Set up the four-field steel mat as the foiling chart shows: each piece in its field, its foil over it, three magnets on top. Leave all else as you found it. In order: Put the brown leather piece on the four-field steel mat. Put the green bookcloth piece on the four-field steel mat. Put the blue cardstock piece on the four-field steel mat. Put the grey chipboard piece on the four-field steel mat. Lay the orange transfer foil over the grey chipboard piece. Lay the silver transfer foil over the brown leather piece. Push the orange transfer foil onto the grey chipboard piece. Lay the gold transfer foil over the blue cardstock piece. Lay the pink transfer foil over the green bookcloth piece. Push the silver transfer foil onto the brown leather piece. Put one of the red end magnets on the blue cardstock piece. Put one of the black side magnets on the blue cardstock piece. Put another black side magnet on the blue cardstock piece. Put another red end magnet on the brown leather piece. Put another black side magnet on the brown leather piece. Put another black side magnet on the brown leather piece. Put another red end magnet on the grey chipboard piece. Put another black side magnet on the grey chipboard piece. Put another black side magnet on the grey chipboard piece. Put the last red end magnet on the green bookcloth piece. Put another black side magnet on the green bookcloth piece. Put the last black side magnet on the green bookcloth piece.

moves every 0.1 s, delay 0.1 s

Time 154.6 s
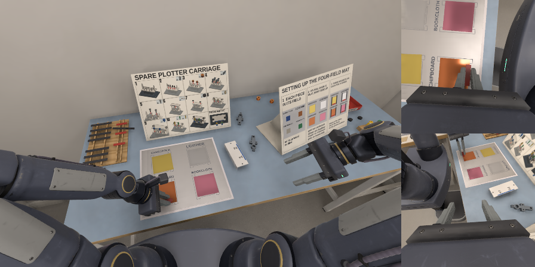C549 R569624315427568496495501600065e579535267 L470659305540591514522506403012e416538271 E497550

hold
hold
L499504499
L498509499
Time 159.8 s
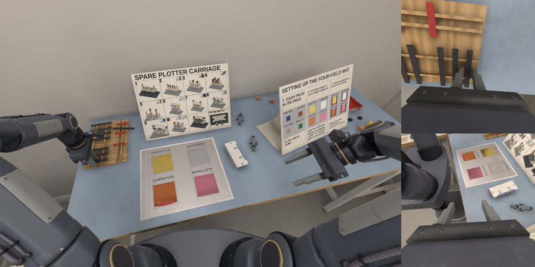C549 R569624315427568496495501600065e579535267 L387662347500600500522500402020e402553288 E497550

hold
hold
hold
L501494499500499500500
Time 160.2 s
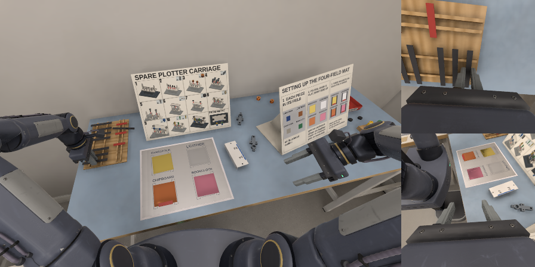C549 R569624315427568496495501600065e579535267 L387662347500600500522500402012e402553288 E497550

L503484497500498500500
L512481493500493500500
L525487486500484499500
L537493481499476499500
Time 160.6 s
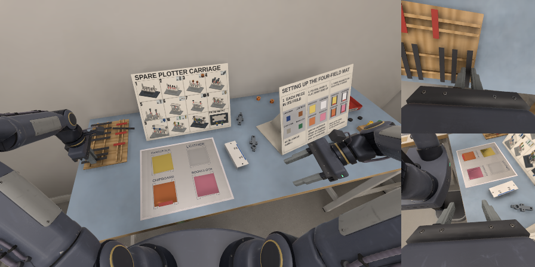C549 R569624315427568496495501600065e579535267 L391656345500600500529500404012e404551285 E497550

L544496477499472499500
L547498475499469499500
L548499474499468498500
L549499474499468498500
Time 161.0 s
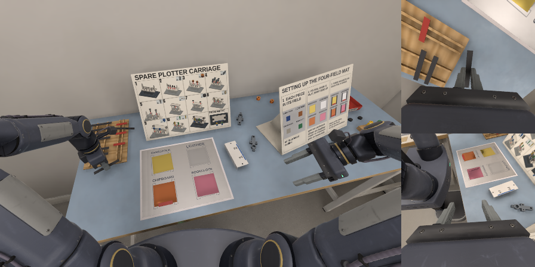C549 R569624315427568496495501600065e579535267 L409655336502600499565498424012e411544280 E497550

L548498474499468499500
L549498474499468499500
L548498475500469498500
L548499475500468498500
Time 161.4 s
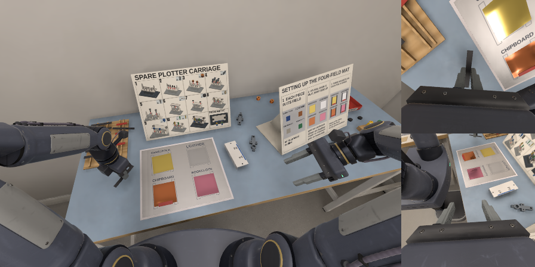C549 R569624315427568496495501600065e579535267 L431655325504600500594497465012e419537273 E497550

L548498475499468498500
L546499476499469498500
L543500477499471498500
L534505481499477498500
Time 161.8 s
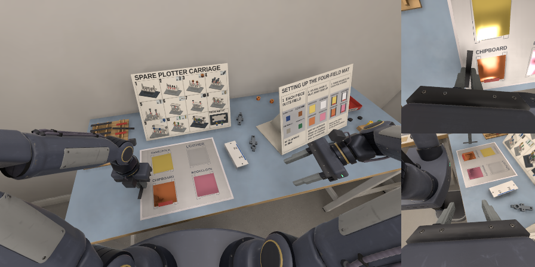C549 R569624315427568496495501600065e579535267 L450655315505600501600495508012e425535271 E497550

L521513488499486499500
L508515495500494499500
L503510498500497499500
hold
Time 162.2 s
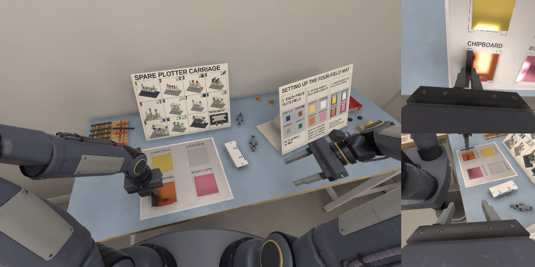C549 R569624315427568496495501600065e579535267 L456659312506600501597494522012e429535275 E497550

L500501499500500500500
hold
hold
hold
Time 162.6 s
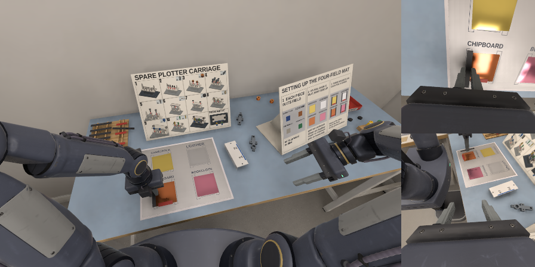C549 R569624315427568496495501600065e579535267 L456660312506600501597494522012e429535276 E497550

L499504499
L500508499
L500509498
L500507499
L499504499
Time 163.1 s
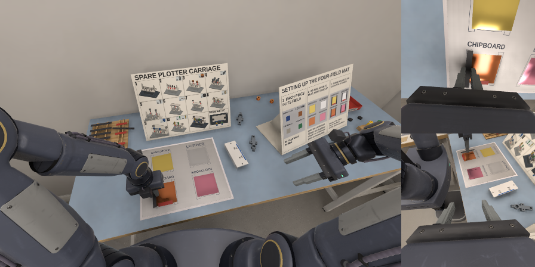C549 R569624315427568496495501600065e579535267 L456663312506600501597494522012e431536280 E497550

L499502499
hold
hold
hold
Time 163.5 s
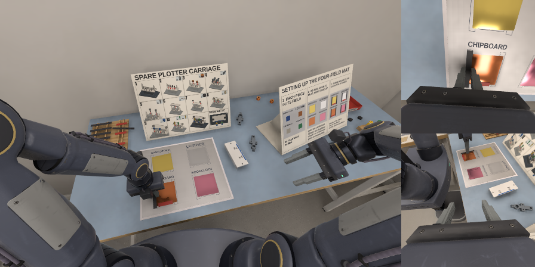C549 R569624315427568496495501600065e579535267 L456664312506600501597494522012e431536281 E497550

L500499499500500500508
hold
hold
hold
L498494500500501500500
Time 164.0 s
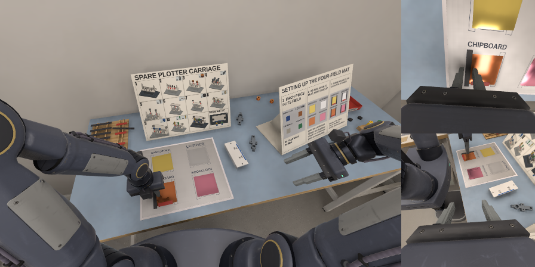C549 R569624315427568496495501600065e579535267 L456664312506600501597494522020e431536280 E497550

L496483501500502500500
L488478506501507500500
L476481513501516500500
L463488521500523501500
